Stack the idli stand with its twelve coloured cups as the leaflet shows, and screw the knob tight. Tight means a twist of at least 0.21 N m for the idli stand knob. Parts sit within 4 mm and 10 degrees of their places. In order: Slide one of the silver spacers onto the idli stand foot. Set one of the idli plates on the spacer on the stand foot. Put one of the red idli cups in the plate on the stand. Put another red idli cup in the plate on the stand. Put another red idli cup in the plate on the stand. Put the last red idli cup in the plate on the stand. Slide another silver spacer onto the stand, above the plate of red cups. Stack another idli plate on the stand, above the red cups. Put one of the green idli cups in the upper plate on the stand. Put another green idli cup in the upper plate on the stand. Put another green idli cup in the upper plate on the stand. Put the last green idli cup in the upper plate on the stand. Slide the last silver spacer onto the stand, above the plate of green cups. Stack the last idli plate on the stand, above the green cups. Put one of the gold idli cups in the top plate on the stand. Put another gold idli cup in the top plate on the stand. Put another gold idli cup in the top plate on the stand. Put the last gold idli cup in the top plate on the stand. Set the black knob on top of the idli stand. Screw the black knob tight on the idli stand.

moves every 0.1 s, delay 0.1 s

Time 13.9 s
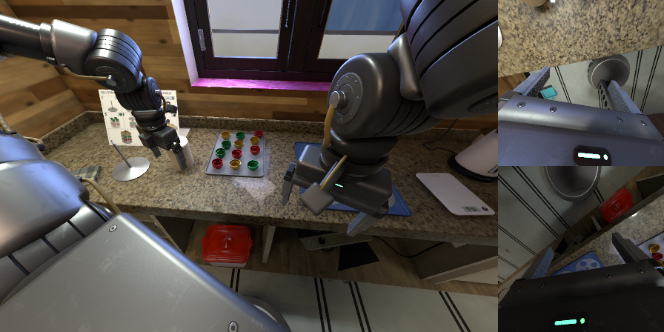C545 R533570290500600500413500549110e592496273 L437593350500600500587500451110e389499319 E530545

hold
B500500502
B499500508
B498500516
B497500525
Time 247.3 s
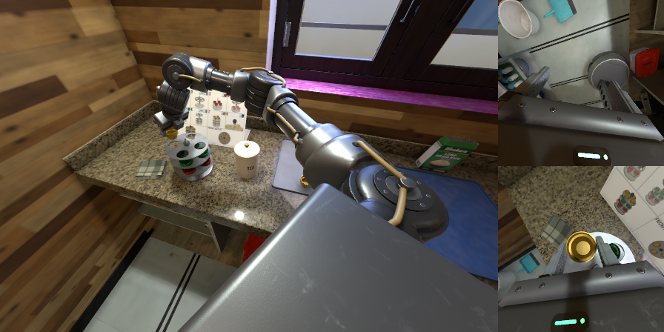C547 R420599391454582534559500580054e512550369 L370592205500600500572500569110e385498150 E457547

R500499500
R500499500500499500500
hold
hold
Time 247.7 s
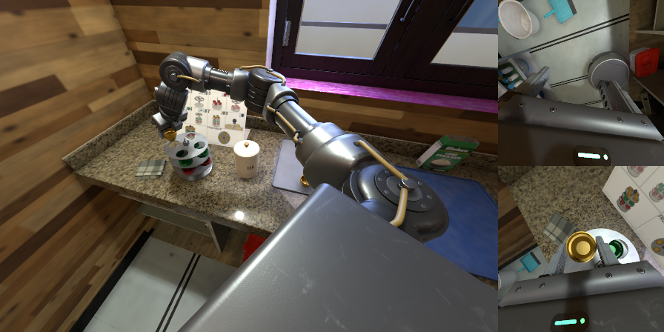C547 R420598390453582534559500581054e512548368 L370592205500600500572500569110e385498149 E457547

R500504500
R499509500
R499516500
R500520500
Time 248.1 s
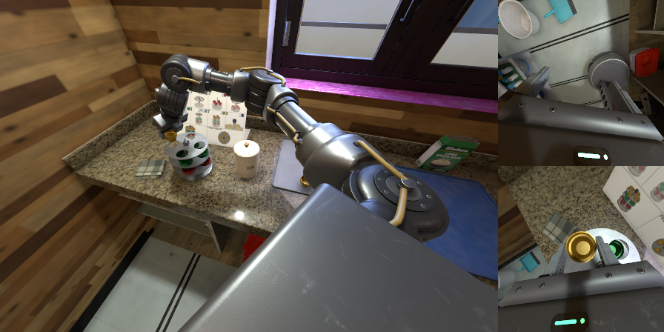C547 R419600390453582534559500581054e512549368 L370592205500600500572500569110e385498149 E457547

R500521500
R500518500500500501500
R500513500
R501509500
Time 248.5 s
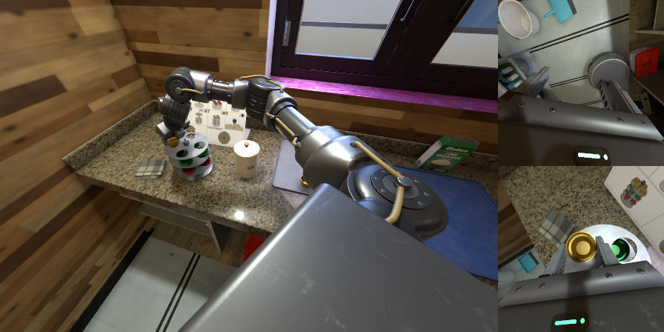C547 R419608390453582534559500581054e512554369 L370592205500600500572500569110e385498149 E457547

hold
hold
hold
R499501500500500500515
R499501500500500500510
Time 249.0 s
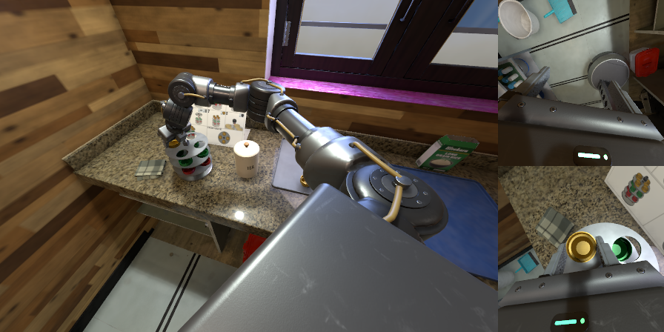C547 R419610390453581534559501581054e513556369 L370592205500600500572500569110e385498149 E457547

hold
hold
hold
hold
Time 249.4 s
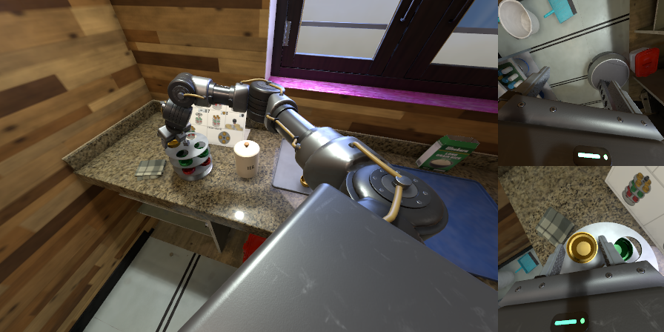C547 R419611390453582534559501581064e513556369 L370592205500600500572500569110e385498149 E457547

R501499500
hold
hold
hold
R501487500
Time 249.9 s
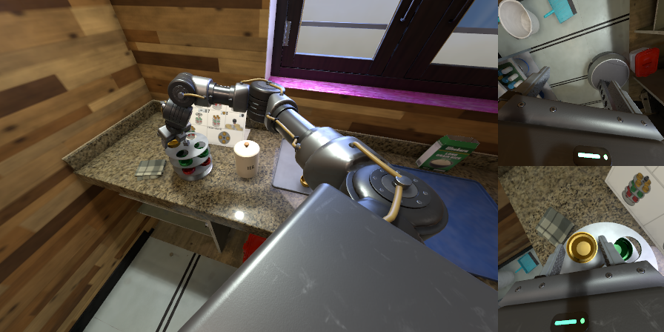C547 R419611390453582534559501581064e513556369 L370592205500600500572500569110e385498149 E457547

R505474499
R518463498501498502500
R533462497503497503500e538475511
R545467497503496504500e552479512
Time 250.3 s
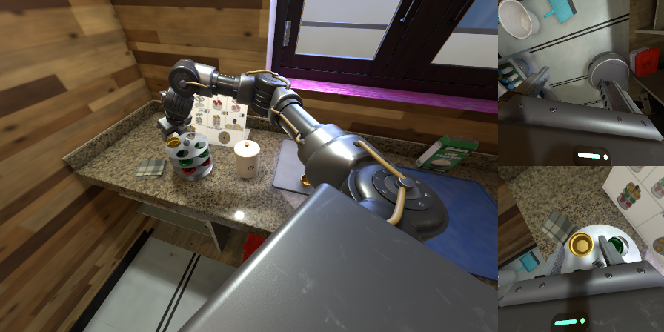C547 R424600389451580534557501582064e516551370 L370592205500600500572500569110e386498149 E457547

R551476496503496504500e559488510
R555487495502496504500
R556492493502496504500
R558501493502496504500
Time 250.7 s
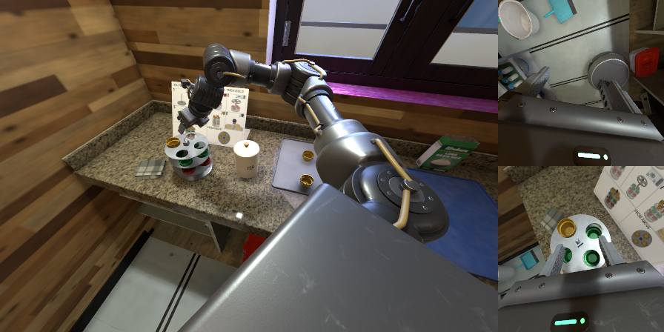C547 R445591387444576535553500585064e538546374 L369592205500600500572500569110e385498149 E457547

R557503493502496503500
R558507493501496502500
R558509492500496502500
R557510492500496501500
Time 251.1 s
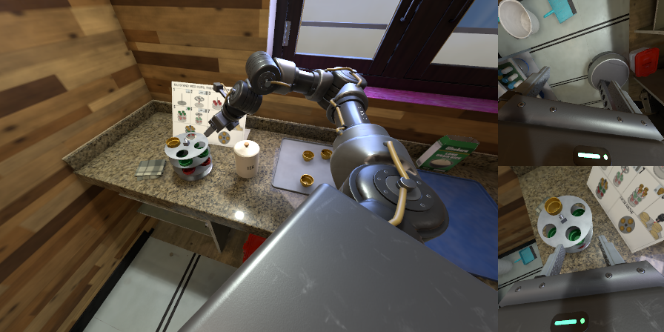C547 R468592385439572534549500587064e566550373 L370592205500600500572500569110e385498149 E457547

R556509493500496500500
R557509491499496499500
R558509490499496498500
R558508489499496497500
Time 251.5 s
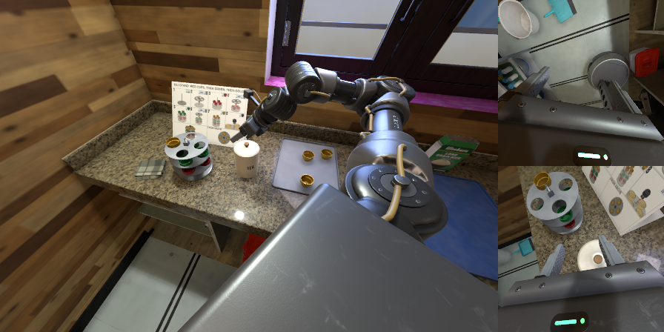C547 R492596382438572530544500590064e593552362 L370592205500600500572500569110e385498149 E457547

R558510489498496497500
R556513487498496497500
R555517486498496496500
R553522487498496496500
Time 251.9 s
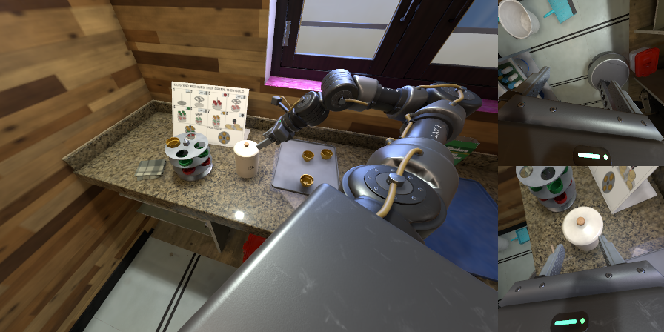C547 R515601377439575526539500592064e614550345 L370592205500600500572500569110e385498149 E457547

R550527488498496496500
R547531487498496496500
R546533486499497497500e519495464
R546533487499497497500e518497466
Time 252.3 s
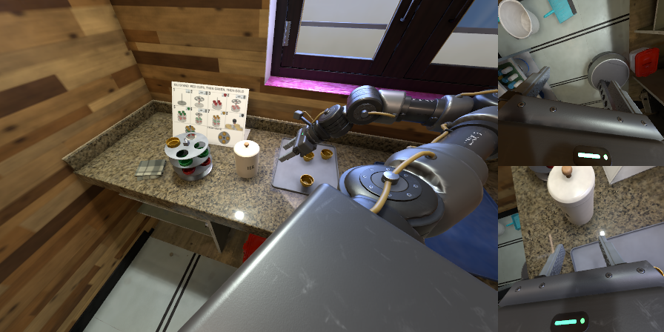C547 R536612372443579520534500594064e627545328 L370592205500600500572500569110e385498149 E457547

R546533486499497497500
R545533486499497498500
R542533487499497498500
R533528490
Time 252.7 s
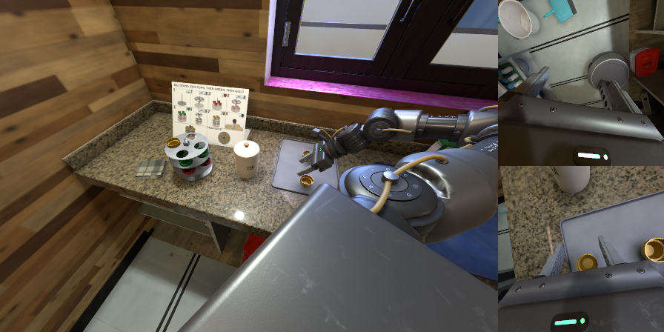C547 R555626366444581517530500596064e634544315 L370592205500600500572500569110e385498149 E457547

R523521492500499499500
R511512496500499499500
R504504498
hold
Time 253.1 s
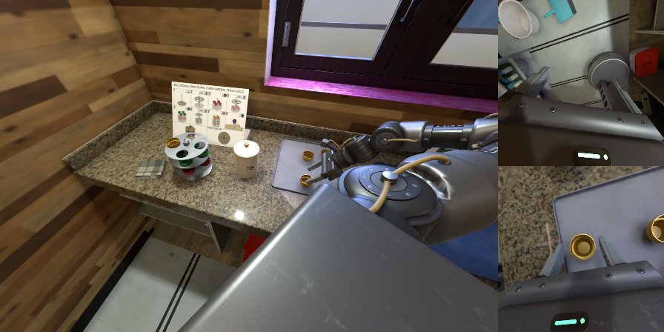C547 R563634364445582516527500596064e635543311 L370592205500600500572500569110e385498149 E457547

hold
hold
hold
R498508501e500506503
R496515501e498509508
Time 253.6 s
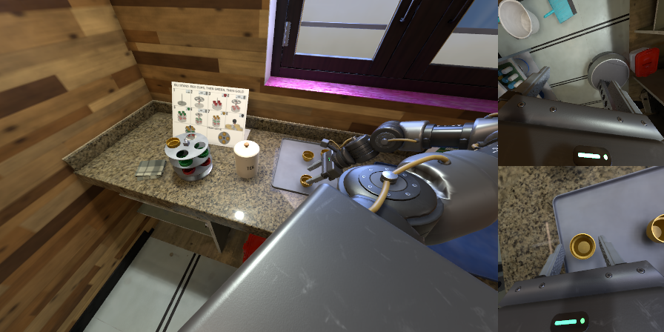C547 R563634363445582516528500596064e635543311 L370592205500600500572500569110e385498149 E457547

R497518501e498510508
R499514500e498506506
R501508499
hold
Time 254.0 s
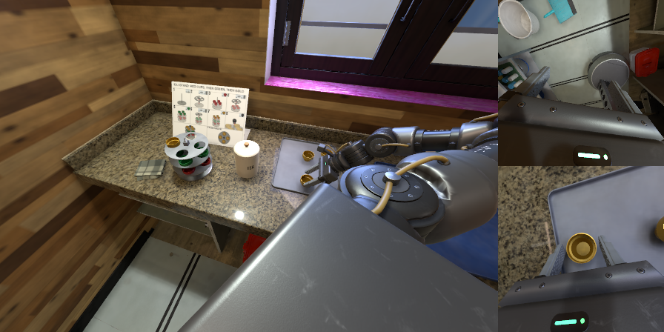C547 R562640364445582516527500596064e634546314 L370591205500600500572500569110e385498149 E457547

R500500500
hold
hold
hold
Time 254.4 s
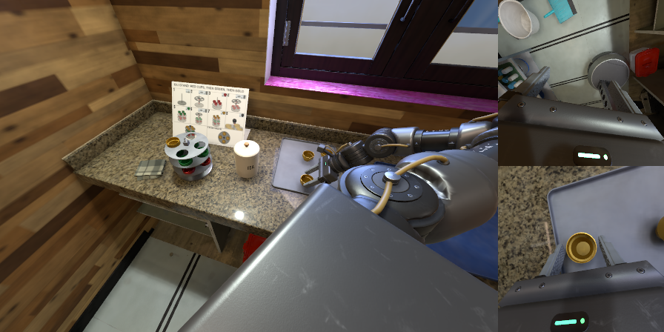C547 R562640364445582516528500596064e634546314 L370591205500600500572500569110e385498149 E457547

R500500499500500500460
R500500499500500500460
R500500500500500500460
R500500500500500500490
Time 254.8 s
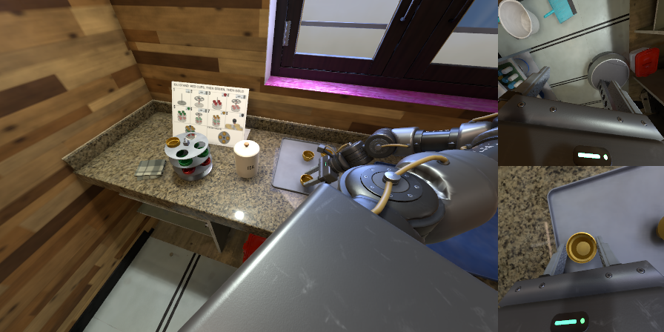C547 R562640364445582516528500596054e634546314 L370591205500600500572500569110e385498149 E457547

R500500500500500500490
R500500500500500500490
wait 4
R500487500
R499474500
R496467502500501501500
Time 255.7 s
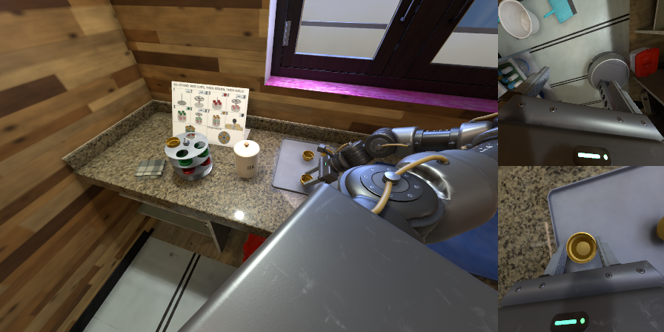C547 R562638364445582516528500596054e634546313 L370591205500600500572500569110e385498149 E457547

R493466504500502502500
R490471506501502502500
R489478507501502502500
R492488505e501502500
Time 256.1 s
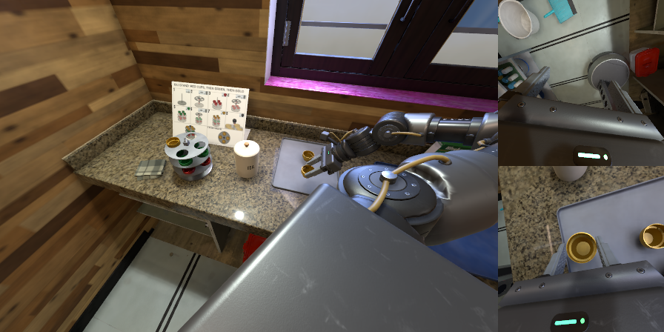C547 R560625365444581517530500595054e635541310 L370592205500600500572500569110e385498149 E457547

R496496502500501501500
hold
hold
hold
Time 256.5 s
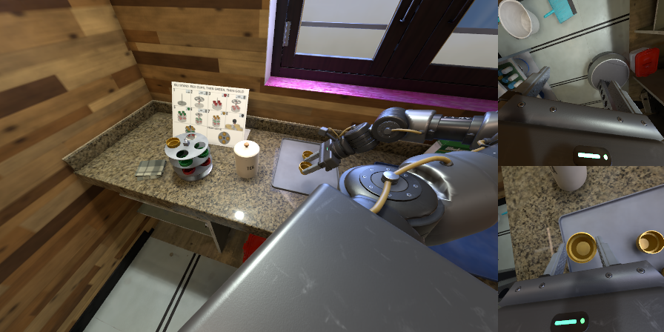C547 R557623366443580519531500595054e635543310 L370592205500600500572500569110e385498149 E457547

R492489506501502501500
R482477512501503503500
R471467517501505504500
R464462519502506505500
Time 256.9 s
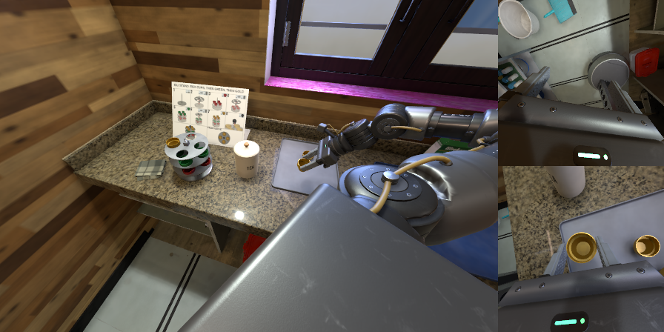C547 R554618369442579520533500594054e635542311 L370592205500600500572500569110e385498149 E457547

R460460519503507506500
R458461517503507506500e490508526
R456463517503507506500
R455467517503507506500
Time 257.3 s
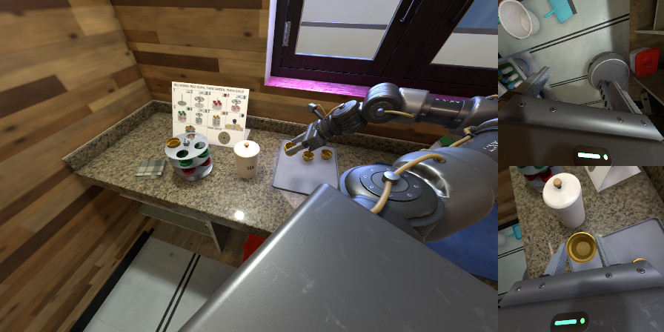C547 R538603376439574528542500591054e631544321 L370592205500600500572500569110e385498149 E457547

R453473518503507506500
R451477519503506505500
R449483521503506504500
R448489522503505504500
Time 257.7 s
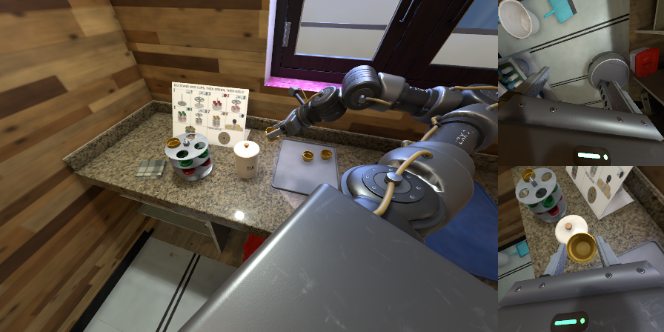C547 R519591383436568537551500586054e621547337 L370592205500600500572500569110e385498149 E457547

R447495522502504503500
R447500522502504502500
R448504520501504501500
R449506518500504499500
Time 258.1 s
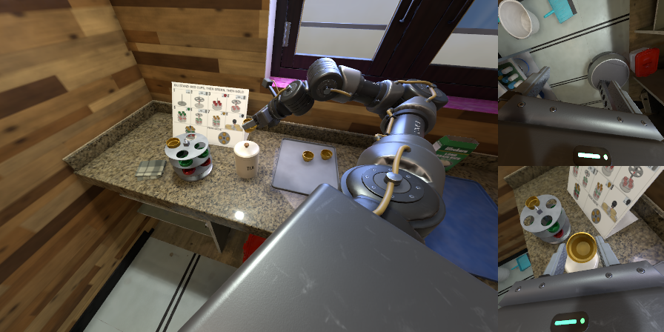C547 R497588392436564543556500583054e602552356 L370592205500600500572500569110e385498149 E457547

R449507517498504497500
R448508516497505496500e433503528
R446509514496506494500e428497525
R446508512496506493500
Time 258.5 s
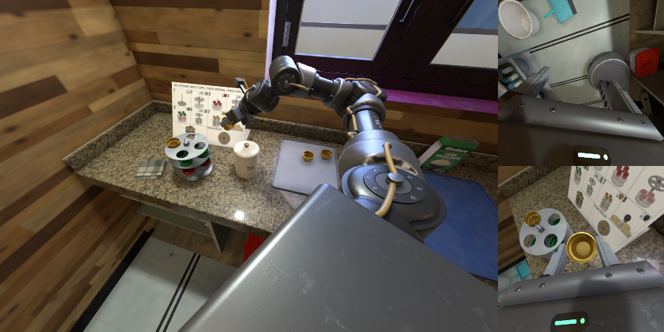C547 R476591399440567544560501580054e577555370 L370592205500600500572500569110e385498149 E457547

R446510509495506493500e427489513
R447512507494506492500e427483506
R449511505493506492500e429478500
R451509504494506493500e431481495
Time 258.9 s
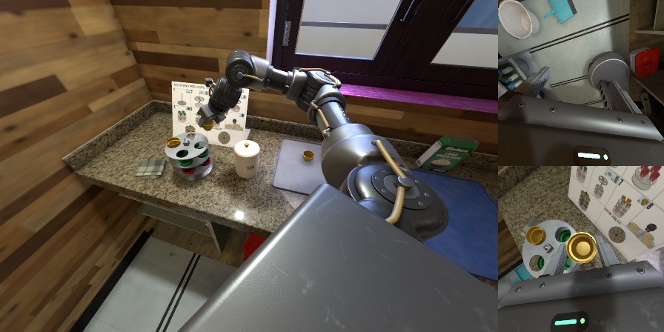C547 R453595403451575544567501574054e547551375 L370592205500600500572500569110e385498149 E457547

R458507502496505495500e443486492
R469507500498503497500
R484503500
hold
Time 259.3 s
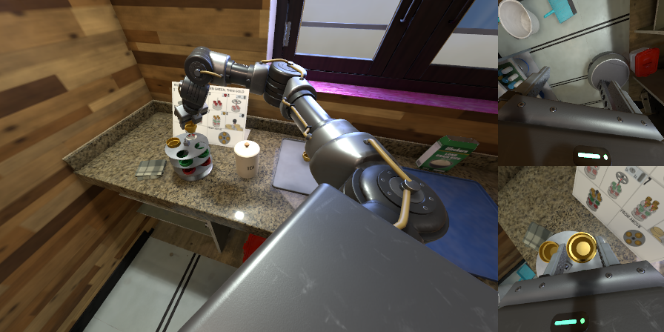C547 R436598404460582541572500570054e524545372 L370592205500600500572500569110e386498149 E457547

R502500501
hold
hold
R499507499
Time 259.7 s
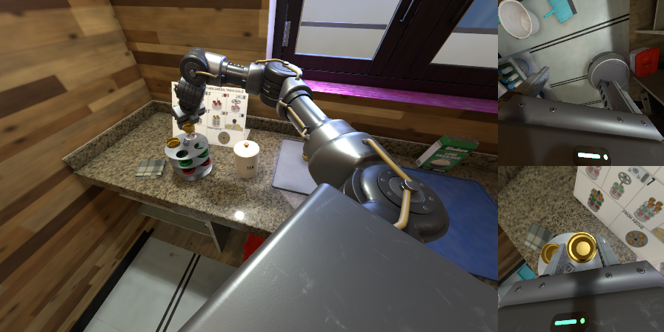C547 R434598404460582541572500569054e522545372 L369592205500600500572500569110e385498149 E457547

R500515498
R501523498
R502525499
R501521499499500500500
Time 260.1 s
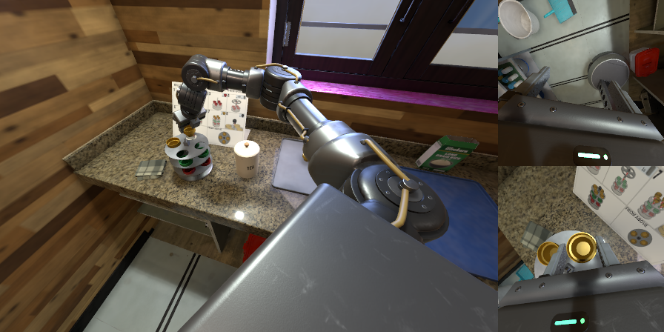C547 R434604403460582542572500569054e523548372 L370592205500600500572500569110e385498149 E457547

R500514500
hold
R500502500
hold
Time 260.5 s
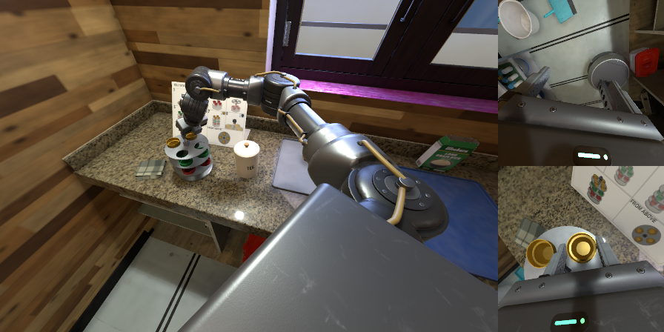C547 R435610403460582541572500569054e523552372 L370592205500600500572500569110e385498149 E457547

hold
R500500500500500500514
R500500500500500500510
hold
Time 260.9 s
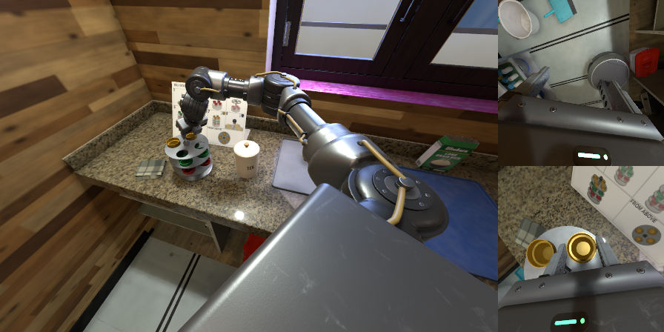C547 R435610403460582541572500569058e523552372 L370592205500600500572500569110e385498149 E457547

hold
hold
hold
R502490500
R506481502
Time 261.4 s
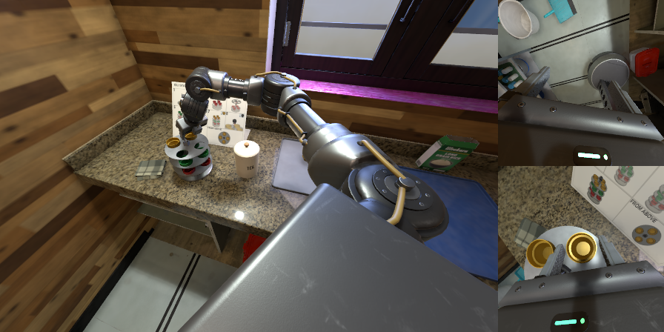C547 R435610403460582541572500569064e523552372 L370592205500600500572500569110e385498149 E457547

R521475509501499501500
R538478515502499502500
R549478518502499502500
R555481518502499502500
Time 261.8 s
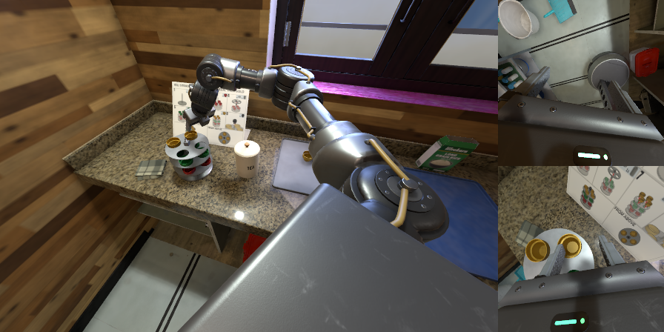C547 R445601407458581542571500570064e532548374 L370592205500600500572500569110e386498149 E457547

R556486513502499502500
R556490508502499502500
R556495503502499502500
R558499500502498502500
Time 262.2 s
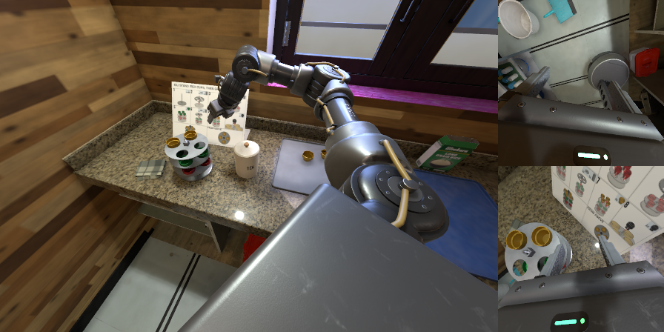C547 R468595412455578544570500571064e555548374 L370592205500600500572500569110e385498149 E457547

R558503497502498502500
R559504497502497503500
R558505497502497503500
R557506498503497503500
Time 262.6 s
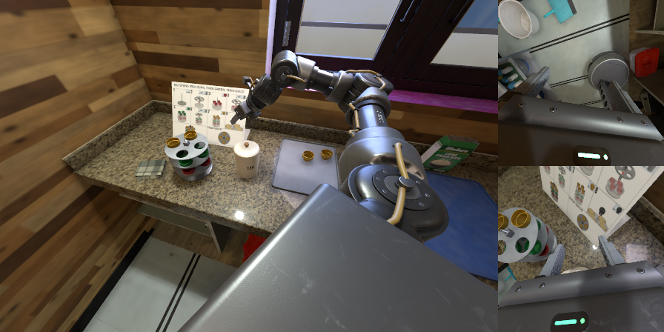C547 R492596411451575545568500573064e581551368 L370592205500600500572500569110e385498149 E457547

R556508498503496504500
R555509499503495504500
R556512499503496504500
R556517497503497503500
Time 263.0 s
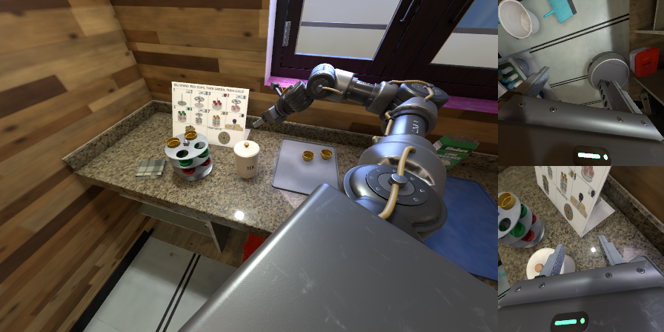C547 R515600411445570545564500577064e606552354 L370592205500600500572500569110e385498149 E457547

R554522493502497503500e538495459
R553526490e531496462
R552529489501498502500e525496465
R551530490e522495468
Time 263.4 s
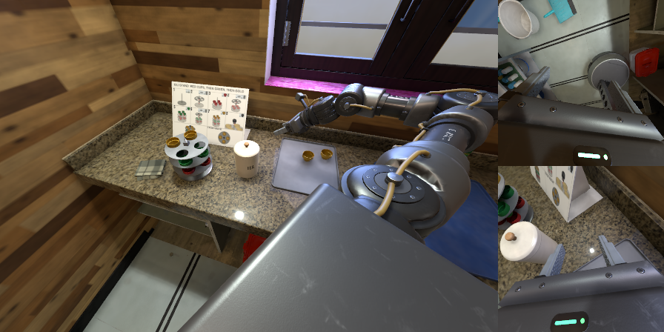C547 R537609408441567545561500579064e622550337 L370592205500600500572500569110e385498149 E457547

R552532491501499501500
R551531491501499501500
R550531493501499501500
R546530495
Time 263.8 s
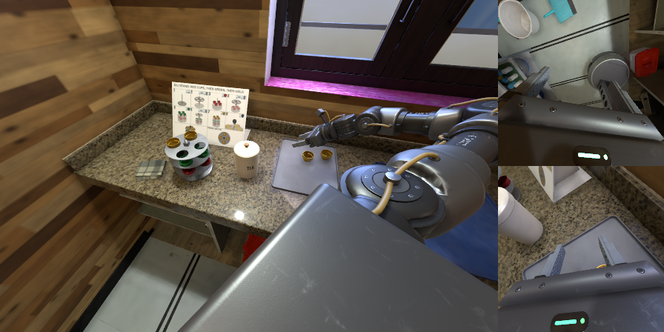C547 R558622405439565545559500580064e629548325 L370592205500600500572500569110e385498149 E457547

R537527497501499501500
R526520498
R514511499
R505504500
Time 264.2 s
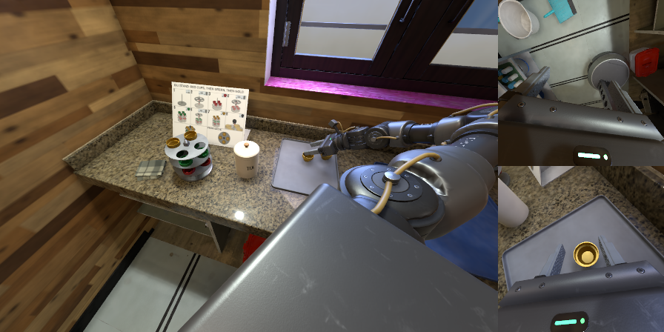C547 R572632404438564545559500581064e630549323 L370592205500600500572500569110e385498149 E457547

hold
hold
hold
hold
R499503500
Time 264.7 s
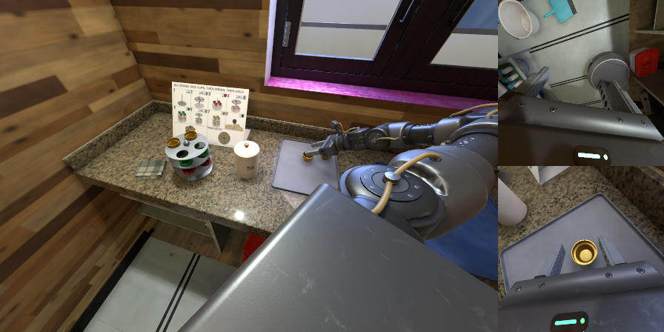C547 R573632404438564545559500581064e631549323 L370592205500600500572500569110e385498149 E457547

R498507501e499505503
R499513501e498508505
R500518500
R500517500
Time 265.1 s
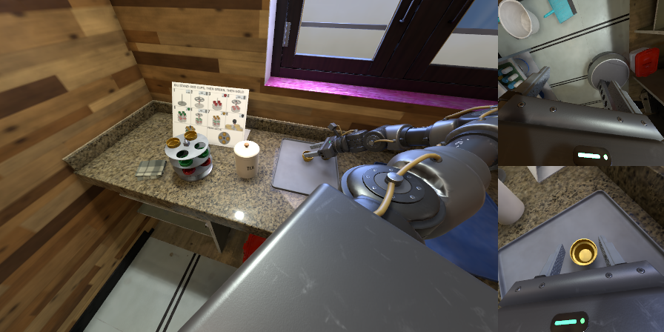C547 R573636404438564545559500581064e630550324 L370592205500600500572500569110e385498149 E457547

R500512500
R500506500
hold
hold
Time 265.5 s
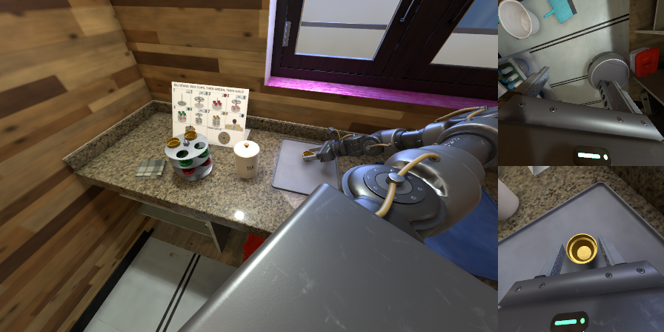C547 R572641404438564545559500581064e629552326 L370592205500600500572500569110e385498149 E457547

hold
R500500500500500500460
R500500500500500500460
R500500500500500500460
R500500500500500500490
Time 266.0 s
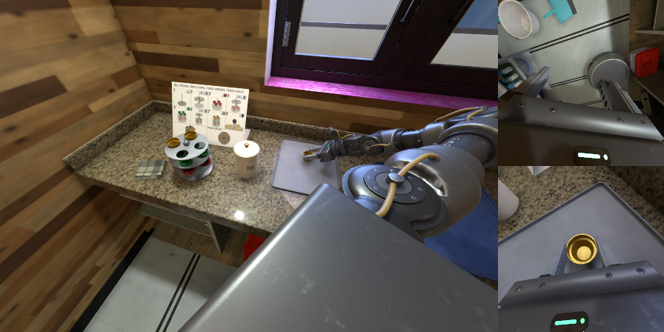C547 R572640404438564545559500581052e628552327 L370592205500600500572500569110e385498149 E457547

R500500500500500500490
R500500500500500500490
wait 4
R500487501
R499474501
R496467500
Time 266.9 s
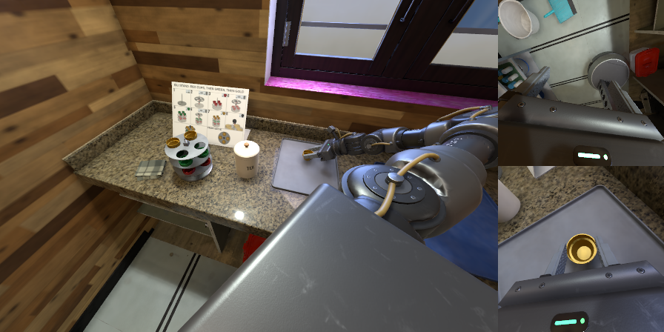C547 R572637404438564545559500581051e629552326 L370592205500600500572500569110e385498149 E457547

R491468499
R485473498
R482481498e503499494
R488490499e501501498
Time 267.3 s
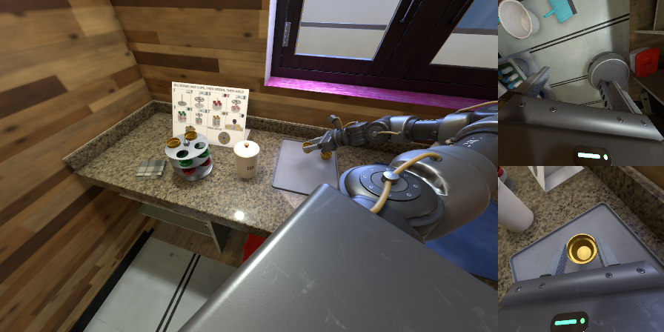C547 R568625404438564545559500581051e631547322 L370592205500600500572500569110e385498149 E457547

hold
hold
hold
hold
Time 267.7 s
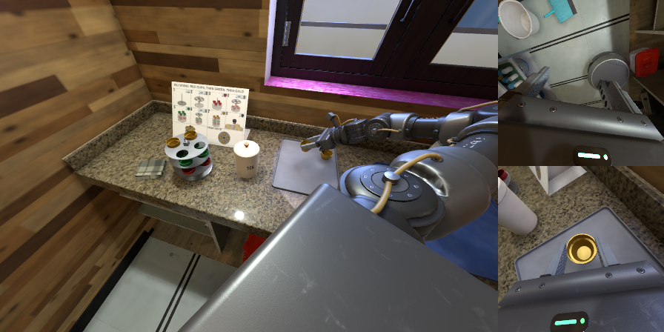C547 R566623403438564545559500581051e631547321 L370592205500600500572500569110e385498149 E457547

R489490498500501501500
R477479495
R465468493
R459464492501500500500
